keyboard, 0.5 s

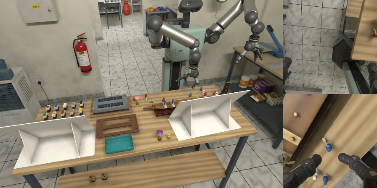R 335 721 1103, 0 100 3, -75 -2 66, 28, tips 0 -23 145, 23 102 129, 0 22 147, -23 102 130. L 749 584 1201, 0 100 0, -98 0 -20, 126, tips 0 76 145, 23 -102 129, 0 -74 147, -23 -102 129. Base. Camera 850, -2 58 81, 100 3 0

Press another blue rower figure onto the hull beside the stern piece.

R> d13 f22 w14 k1 q20
